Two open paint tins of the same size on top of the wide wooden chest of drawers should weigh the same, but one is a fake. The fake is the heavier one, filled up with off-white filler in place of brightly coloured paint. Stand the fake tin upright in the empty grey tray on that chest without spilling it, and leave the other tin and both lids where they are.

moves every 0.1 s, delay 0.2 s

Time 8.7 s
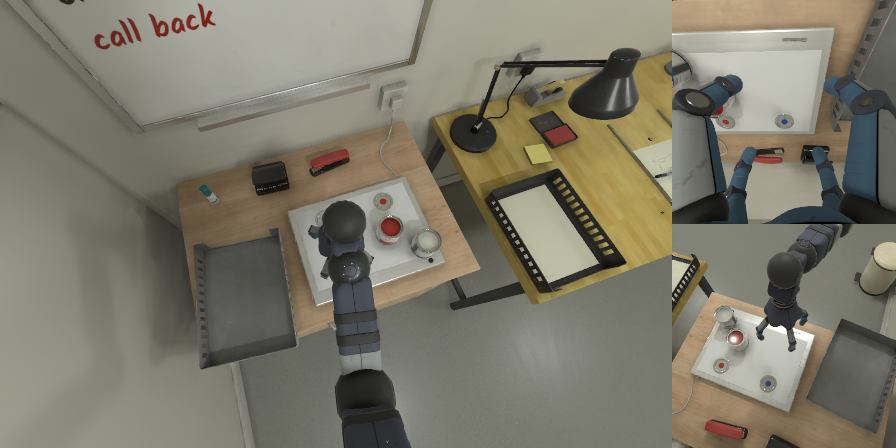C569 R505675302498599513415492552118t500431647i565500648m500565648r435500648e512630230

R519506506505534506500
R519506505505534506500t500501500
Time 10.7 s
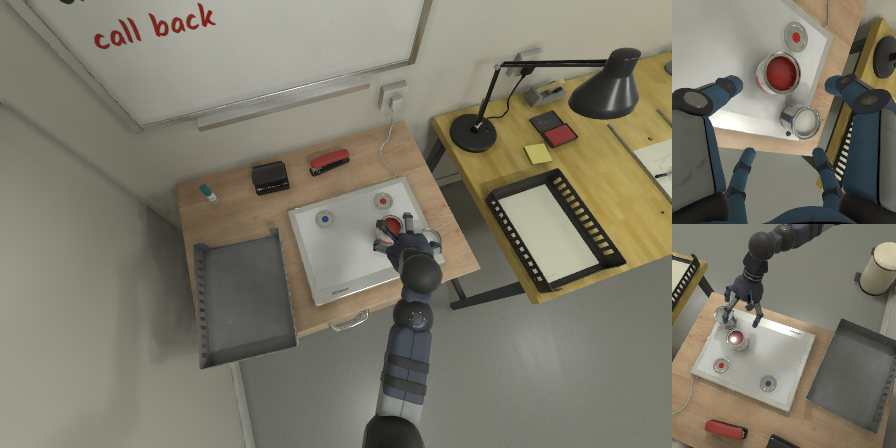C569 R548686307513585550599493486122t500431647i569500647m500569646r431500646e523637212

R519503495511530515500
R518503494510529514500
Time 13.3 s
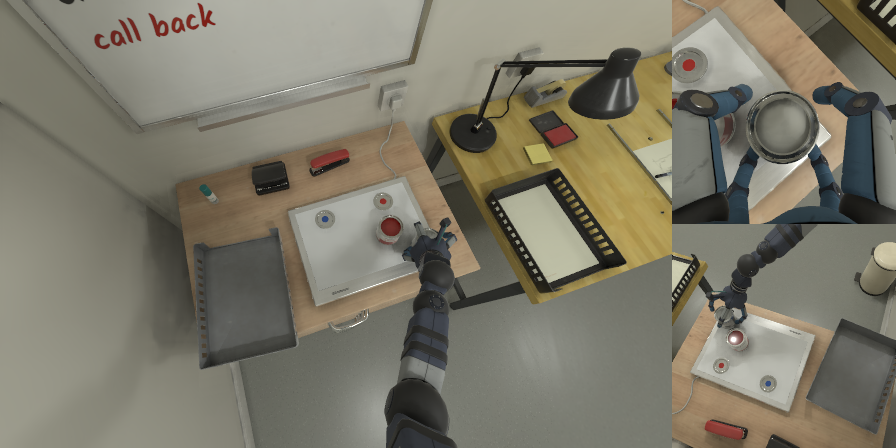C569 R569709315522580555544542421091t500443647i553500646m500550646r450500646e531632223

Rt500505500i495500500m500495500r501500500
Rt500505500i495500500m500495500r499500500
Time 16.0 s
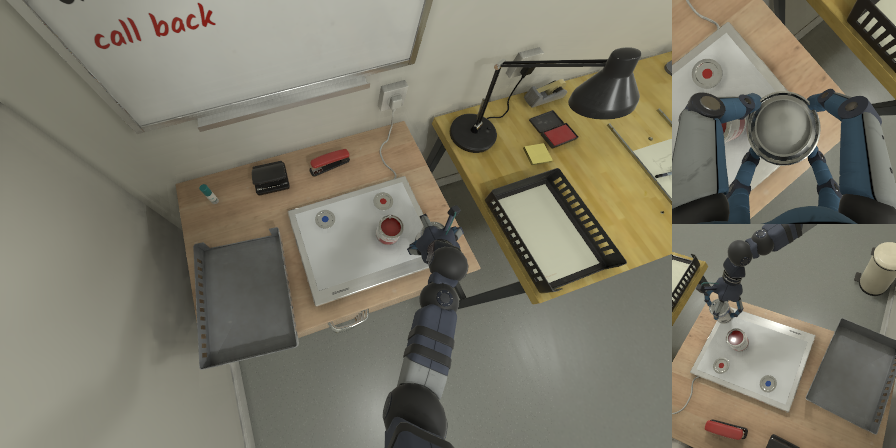C569 R569694315520584550544538419071t500456645i543502646m501543646r456500646e531632222

hold
hold
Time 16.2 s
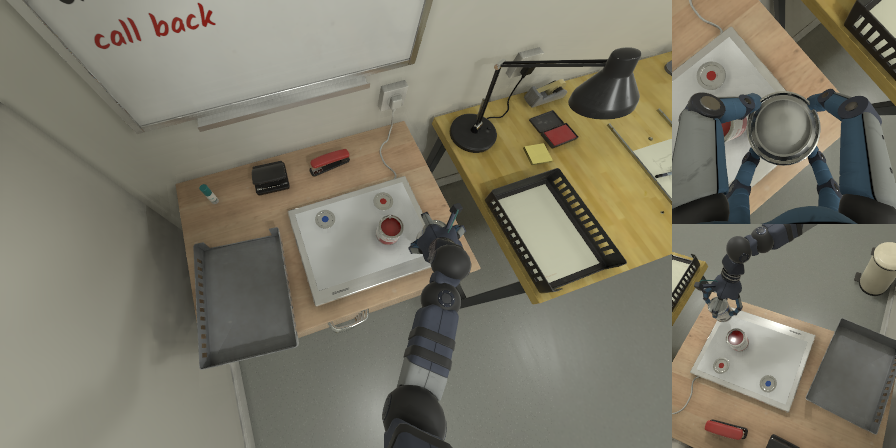C569 R568692315520584550544538419071t500456645i543502646m501543646r456500646e530633222

hold
R494499495500498500500t500529490i456496479m497454477r544506480
R487499488500496500500
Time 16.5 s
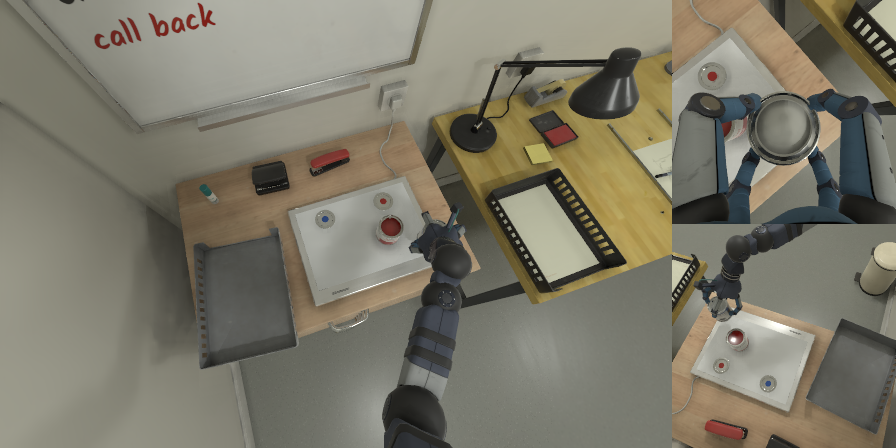C569 R569691315520584550544538419071t500456645i543502646m501543646r456500646e530633222

R479500480500494500500
R473499478500492500500
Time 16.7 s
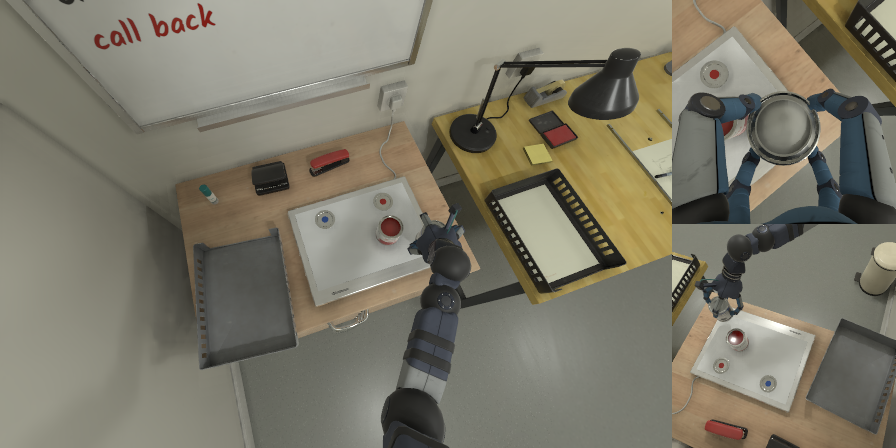C569 R567691313519584551545538420071t500456645i543502646m501543646r456500646e530633220

R465499476500490500500
R458498476500488500500
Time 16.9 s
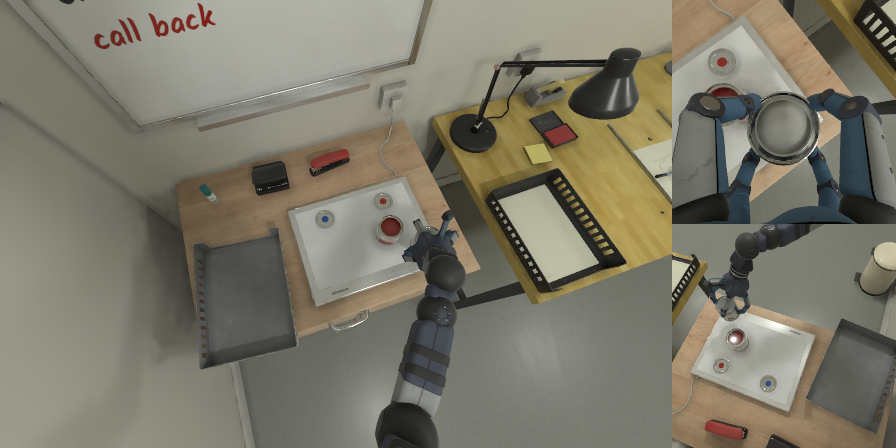C569 R562691309517584552549538422071t500456645i543501646m501543646r456500646e528635215

R453498476499488501500
R452498479499488501500
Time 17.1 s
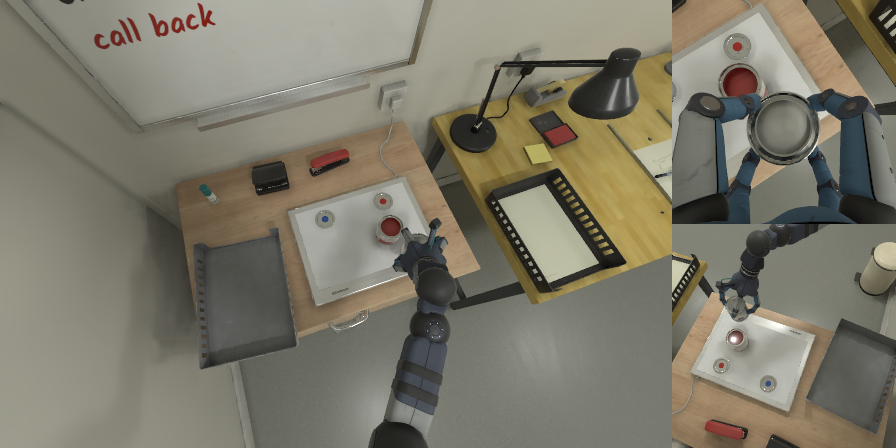C569 R553690303513584553556538426071t500456645i543501646m501543646r456500646e525638209

R451498482500488500500i456495479m496454477r544507480
R450498484500487500500
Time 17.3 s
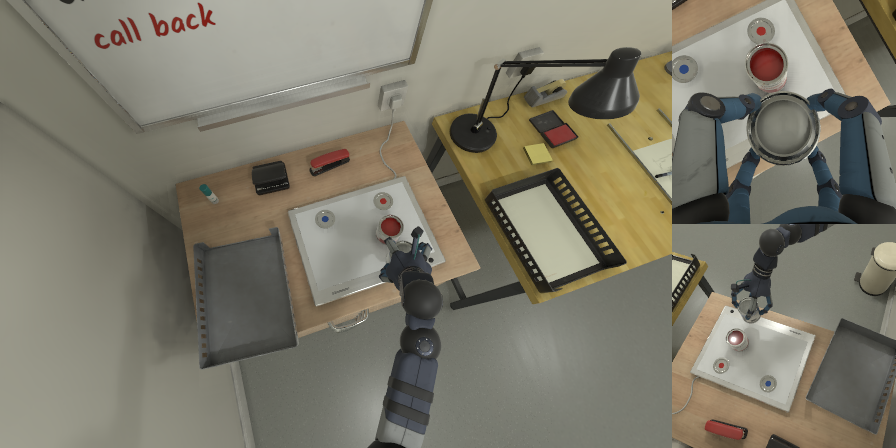C569 R542690298508584553562538431071t500456645i543501646m501543646r456500646e522639202

R449498485499487501500
R449497487499488501500
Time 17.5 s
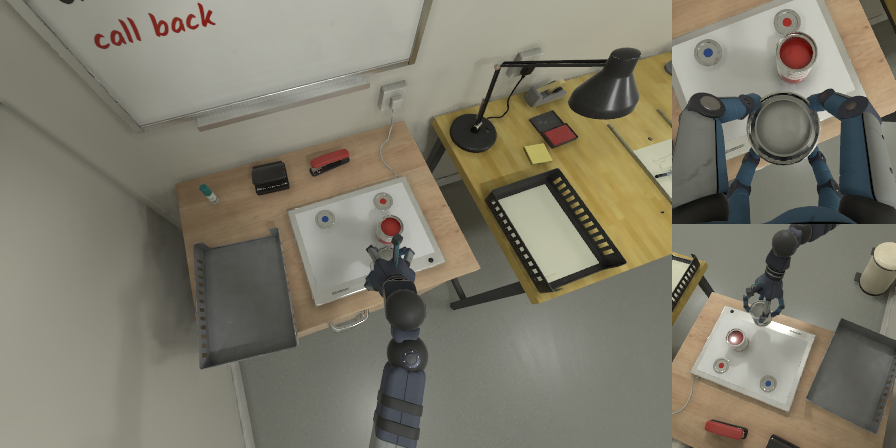C569 R531689294503584554568538437071t500456645i543501646m501543646r456500646e519640197

R448498488500488500500
R447499489500487500500
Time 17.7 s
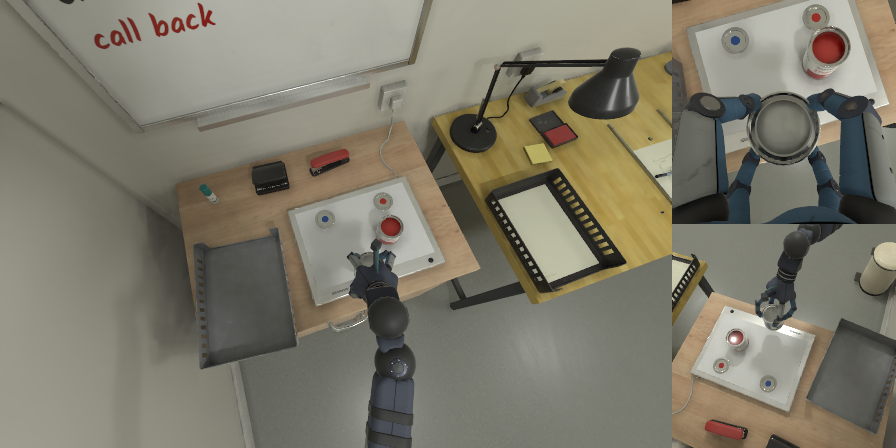C569 R523689292499585553573537442071t500456645i543501646m501543646r456500646e517640193

R447499490500487501500
R448499491500488501500
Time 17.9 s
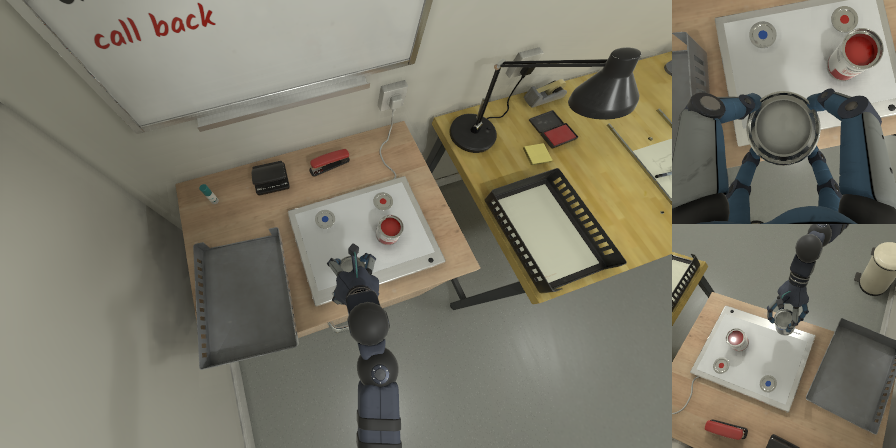C569 R509689289493585553579537451071t500456645i543501646m501543646r456500646e517641190

R447500492500488500500
R447500493500488500500
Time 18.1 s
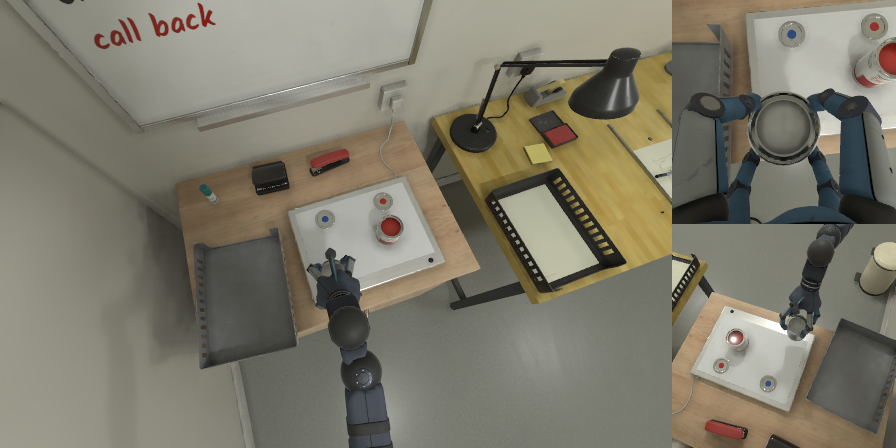C569 R497688286488585552583537459071t500456645i543501646m501543646r456500646e517641189

R447501493500488501500m495454478r544508480
R448503493500487501500
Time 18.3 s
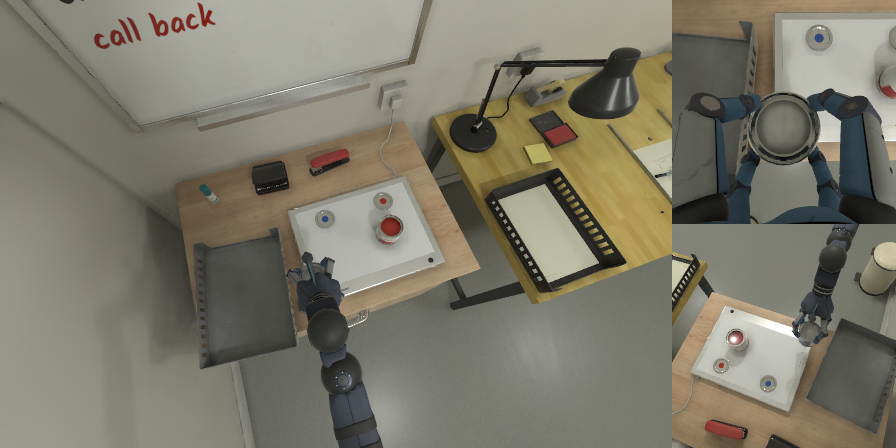C569 R485689285483585550587537466071t500456645i543501646m501543646r456500646e516640189

R448505494500487500500
R448507495500488500500
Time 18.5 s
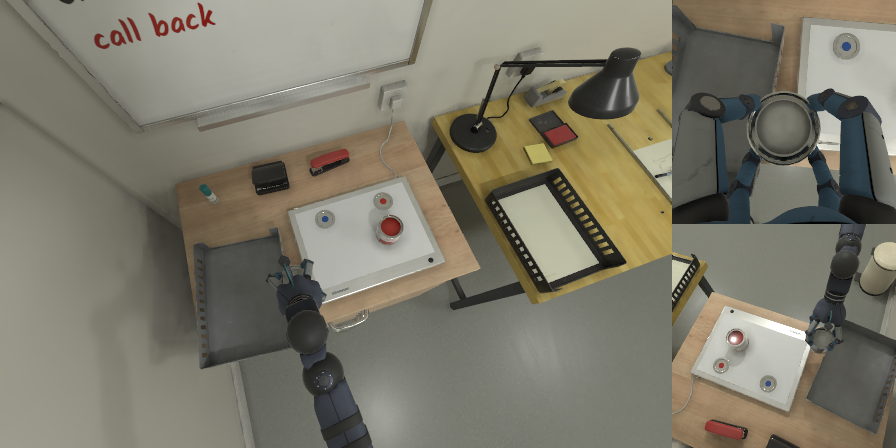C569 R473689283478585548589537475071t500456645i543501646m501543646r456501646e515640192

R449510495500488501500
R452514495500489501500
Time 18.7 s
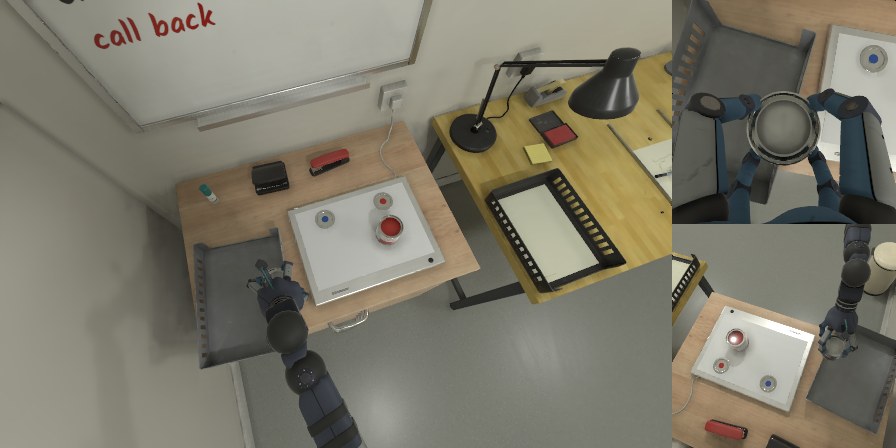C569 R462691282474585546591537483071t500456645i543501646m501543646r456501646e513640195

R459520496499491500500
R467524498498492500500
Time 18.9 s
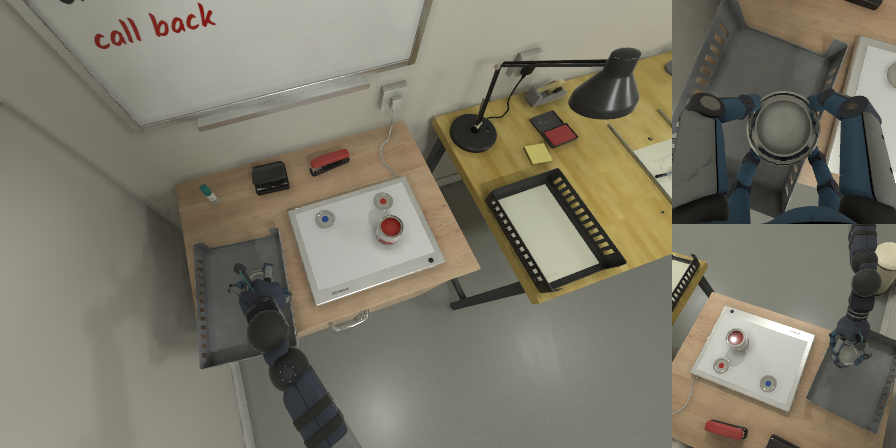C569 R451694281470585544592537491071t500456645i543501646m501543646r456501646e510640198

R478526499499494500500m494454477
R487526499500497500500
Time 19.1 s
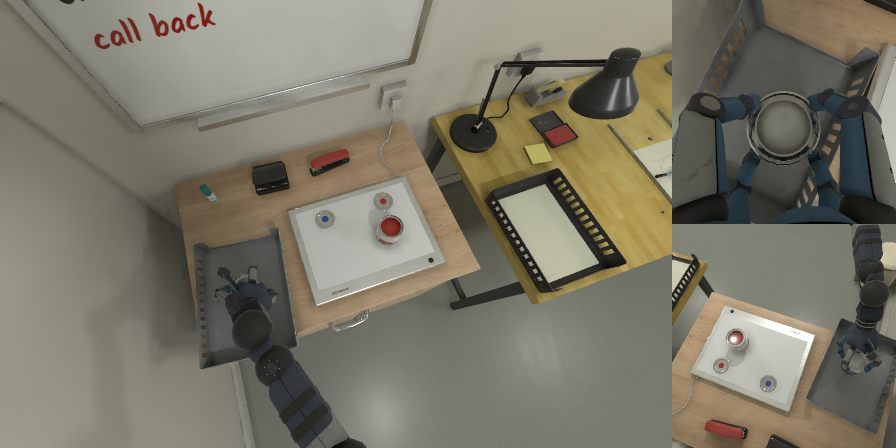C569 R442699280468585541593537497071t500456645i543501646m501543646r456501646e506639202

R494524499500498500500
R498520500
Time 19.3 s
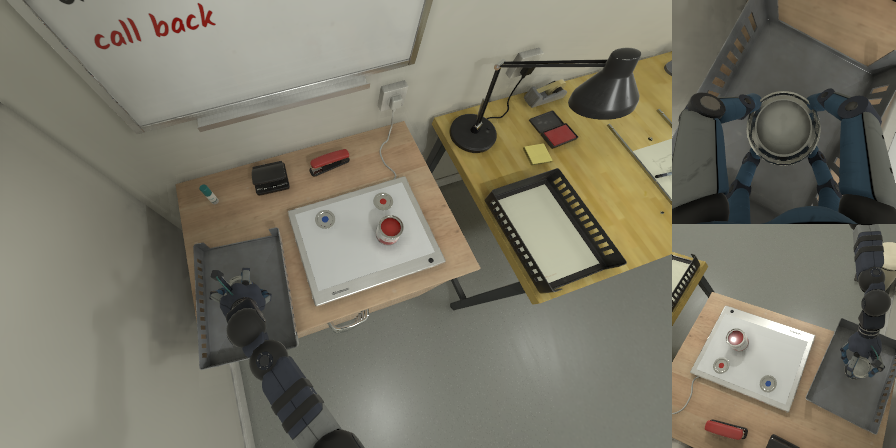C569 R437705280466586539593536500071t500456645i543501646m501543646r456501646e502638205

R501515501
R501510500
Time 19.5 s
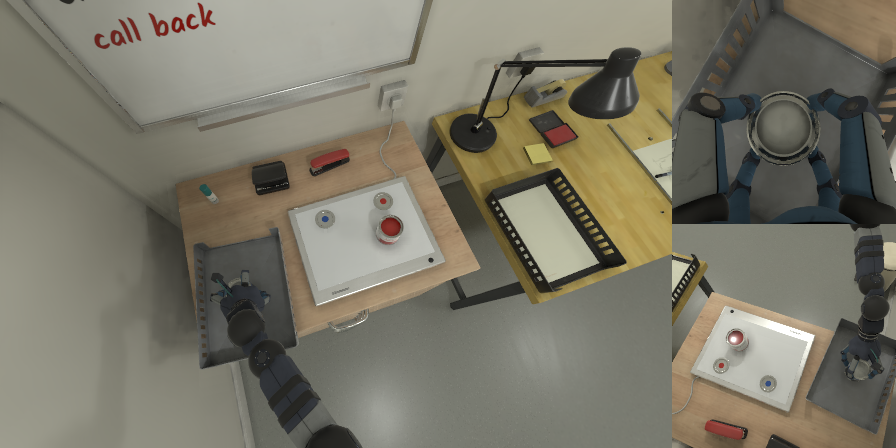C569 R436709280466586539593536502071t500456645i543501646m501543646r456501646e500637207

R500504501
Rt500528491i456496480m493454477r544509479
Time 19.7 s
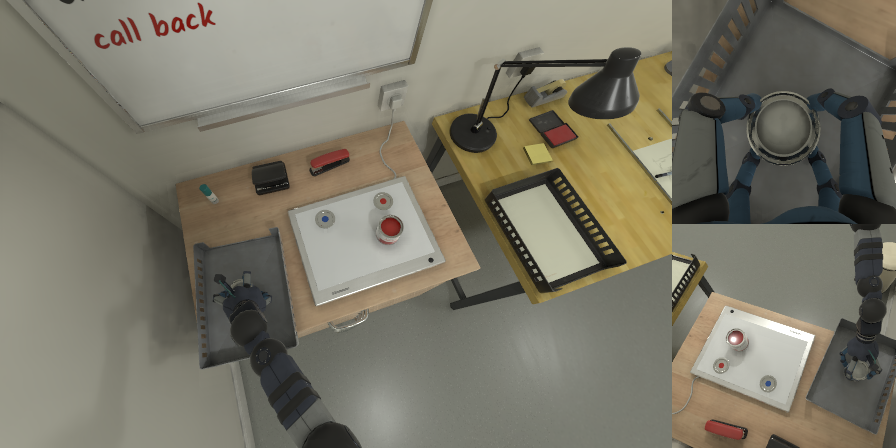C569 R436713280466586539593536502071t500456645i543501646m501543646r456501646e500636208

hold
hold
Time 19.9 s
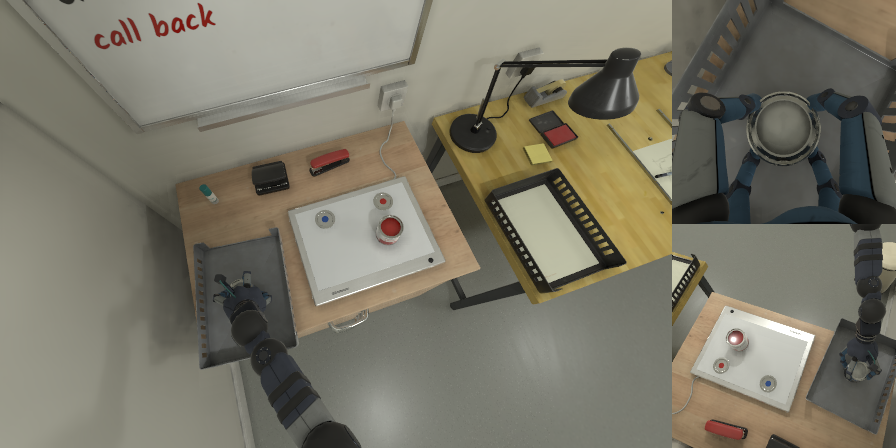C569 R436713280466585539593537502070t500456645i542501646m501543646r456501646e499636208

Rt500515497i476498493m497474492r524503493
Rt500499500i499500500m500499500r501500500
R500500500i500500501m500501500r499500500
R500500500i500499500
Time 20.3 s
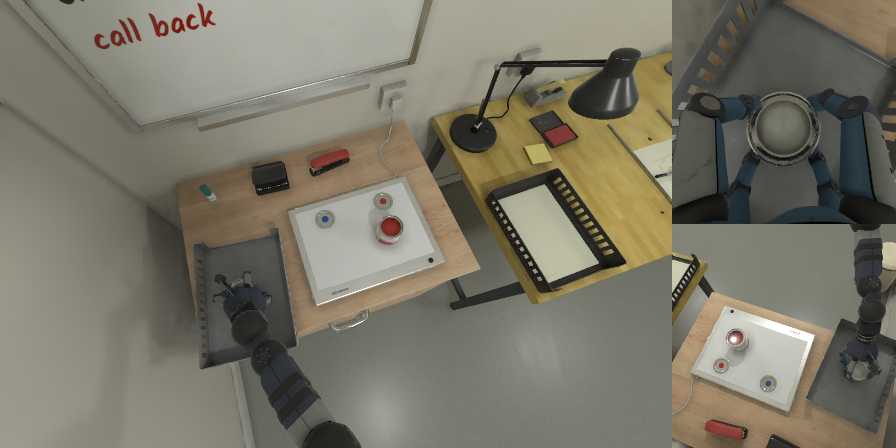C569 R436713280466585539593537502071t500456645i543501646m501543646r455500646e499636208

Rt500500499i500499500r500501500
R501499500t500499500i500499500m499500500r500501500
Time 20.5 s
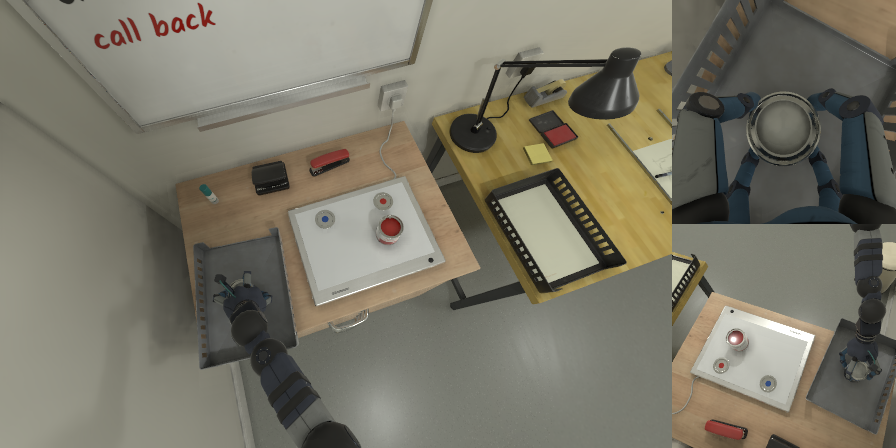C569 R436713280466585539593537502074t500454645i544502646m501545646r454500646e499636208

R502495498500500501500t500495500i504499500m500504500r496501500
R504490496501500501500t500490501i511499500m499511500r491500500
R506484493502500502500t500487501i516499499m499514500r488500500
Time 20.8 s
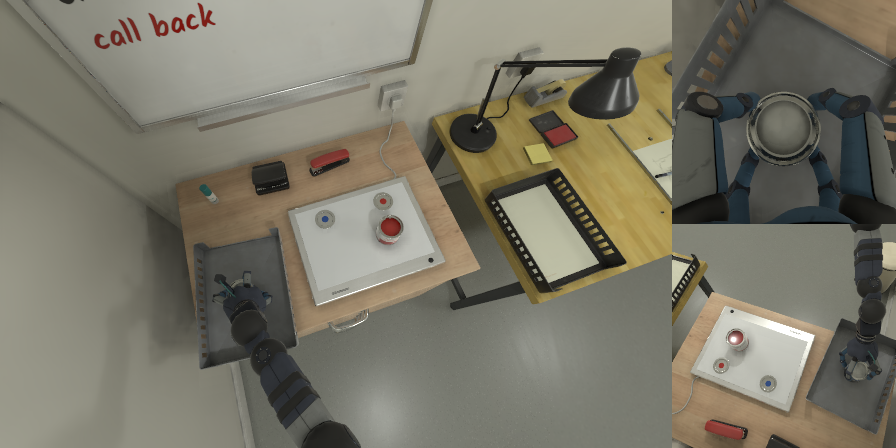C569 R436713280466586539593536502076t500453645i545501646m501545646r453500646e499636208

R508478490503500503500t500488501i515499500m499513500r488499500
R512470487504500504500t500489500i512499500m500511500r489500500
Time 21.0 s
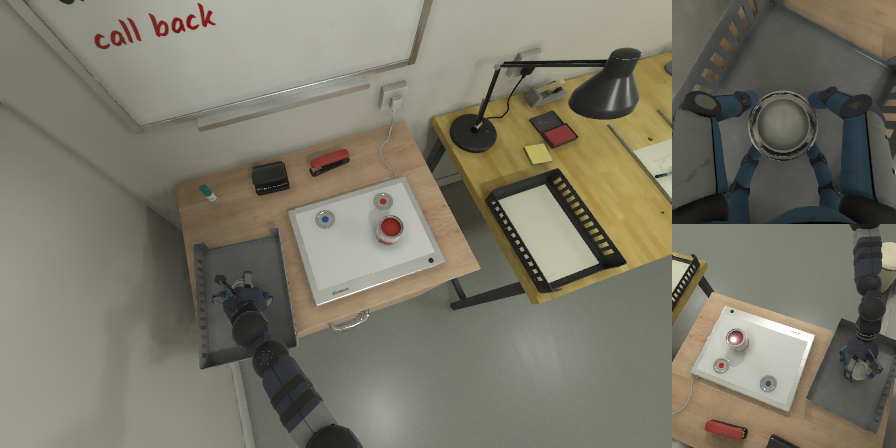C569 R437711279465585540593537502084t500449646i548501646m501549646r450501646e501637206

R514465484505500504500t500490500i510500500m500511500r489500500
R516466483505500504500i507500500r492500500
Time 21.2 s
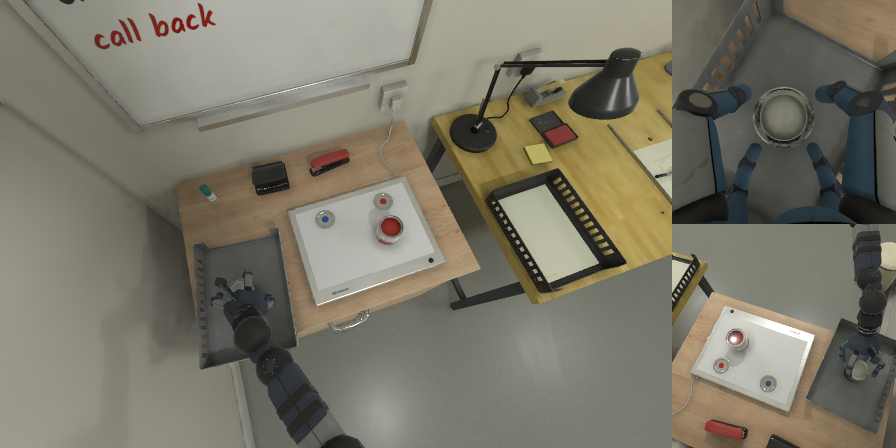C569 R439706277463583541592539503101t500440646i559500646m500558646r442500646e505639202

R515469483505500504500t500497500
R512477487504500503500
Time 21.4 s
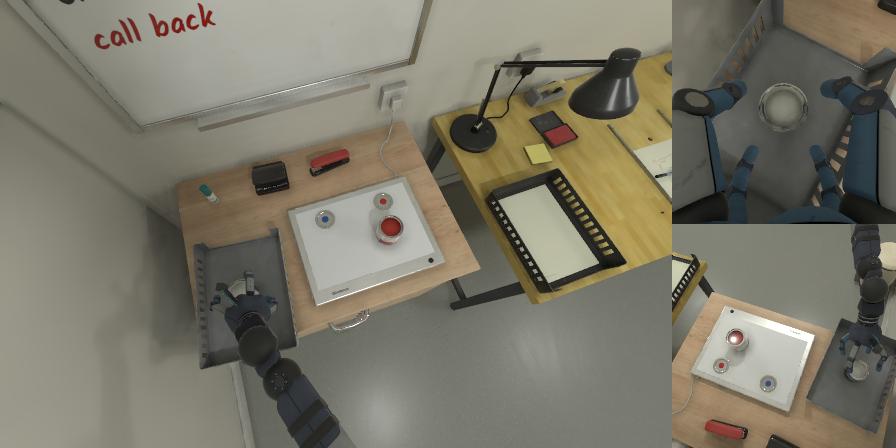C569 R442698274461581544591542504114t500434646i565500646m500564647r436500647e510640196

R508485490502500502500
R504492496501500502500
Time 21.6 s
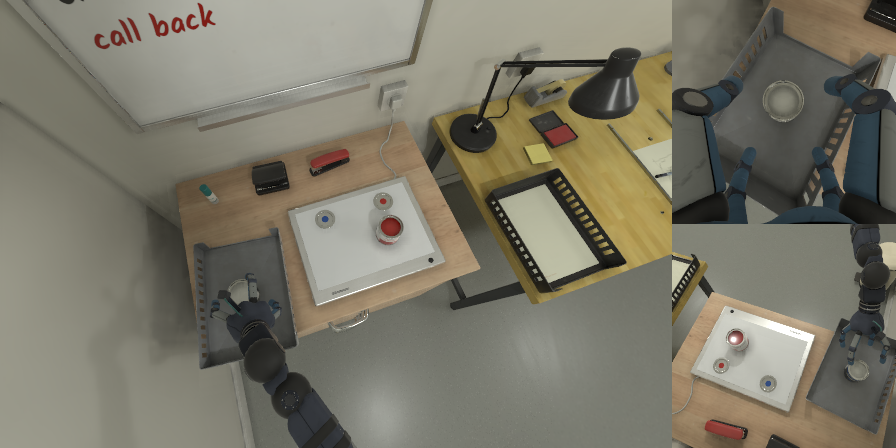C569 R444693271459578547590544505121t500431646i568500646m500568647r432500647e516641190

hold
hold
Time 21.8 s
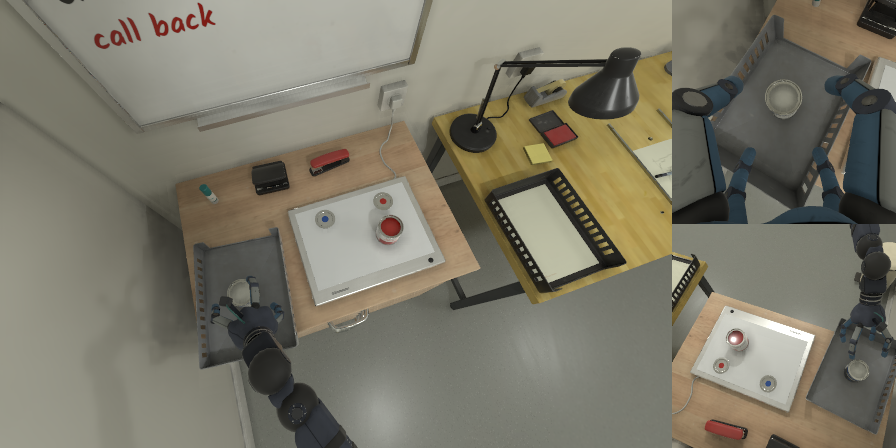C569 R447687268457576549589546506121t500431646i569500646m500568647r431500646e518640187

hold
hold
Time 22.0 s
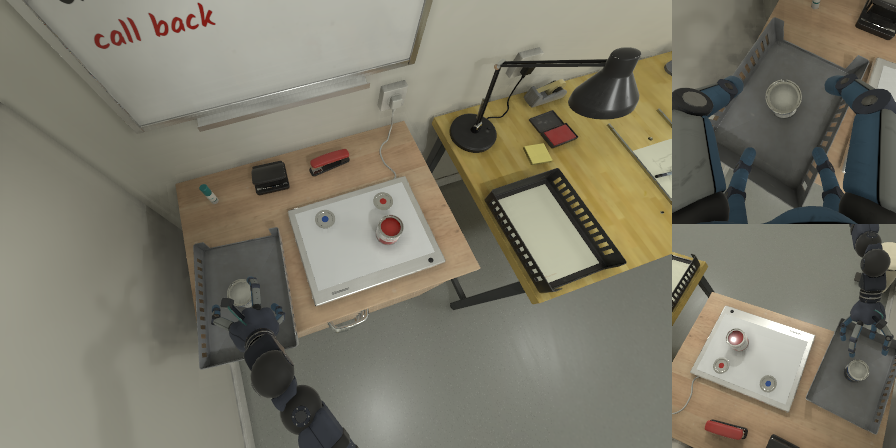C569 R447687267456575549588547507121t500431646i569500646m500568647r431500646e519640186

hold
hold
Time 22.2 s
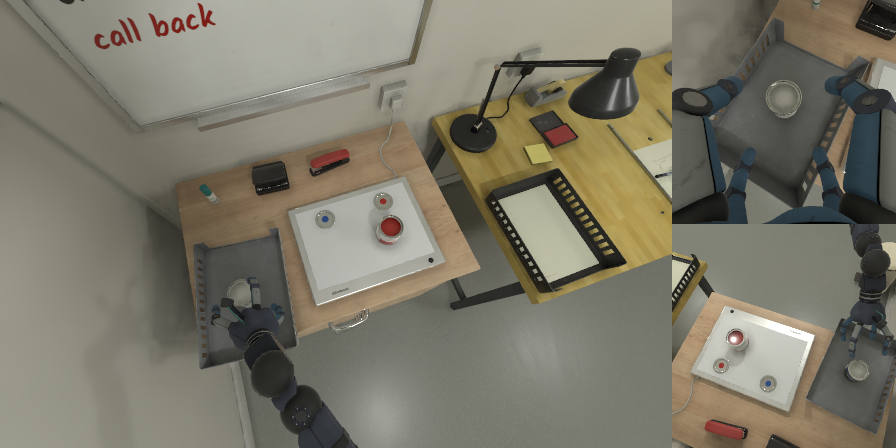C569 R447687267456575549588547507121t500431646i569500646m500568647r431500646e519640186

hold
hold
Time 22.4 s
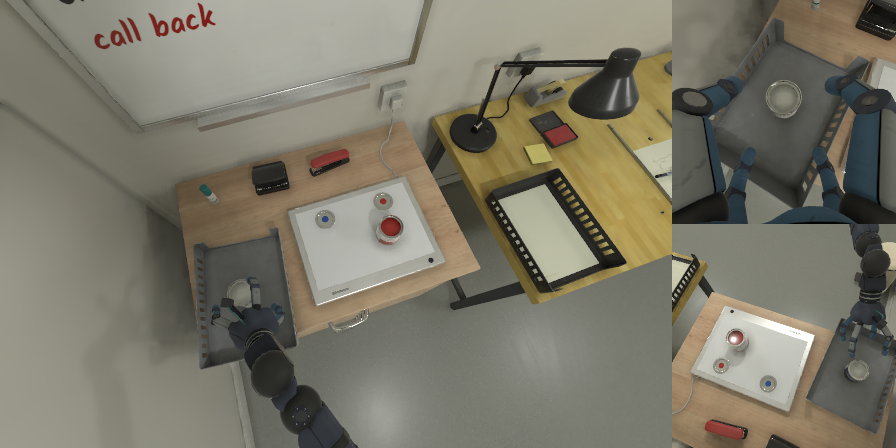C569 R447687267456575549588547507121t500431646i569500646m500568647r431500646e519640186

hold
hold
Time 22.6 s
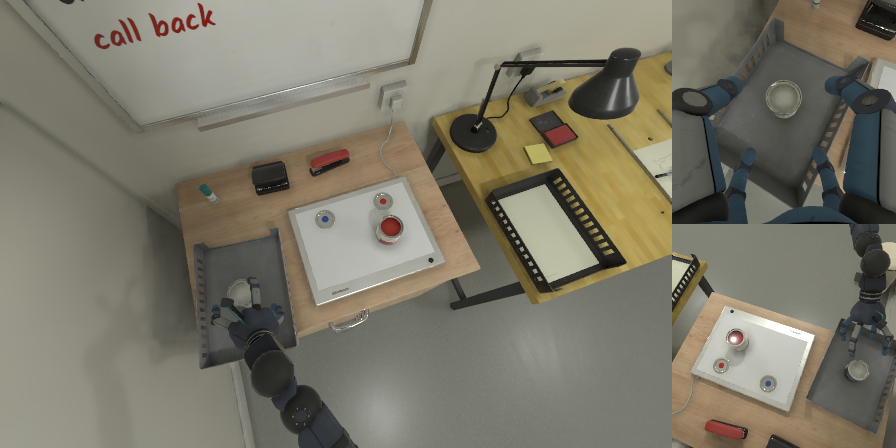C569 R447687267456575549588547507121t500431646i569500646m500568647r431500646e519640186

hold
hold
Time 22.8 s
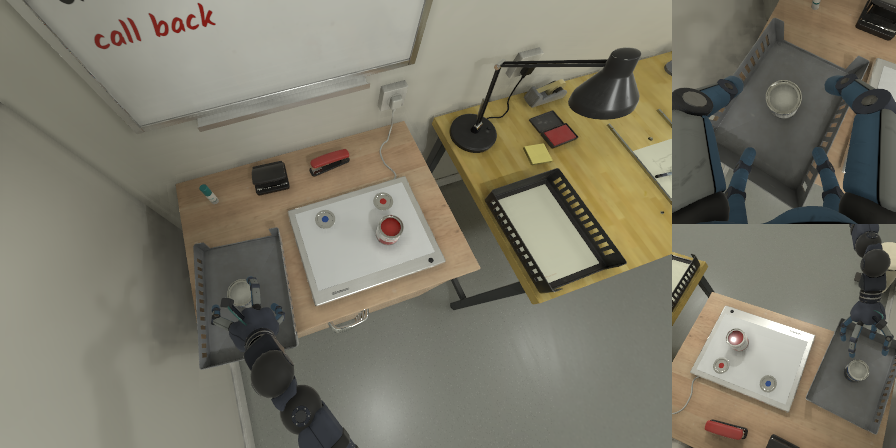C569 R447687267456575549588547507121t500431646i569500646m500568647r431500646e519640186

done
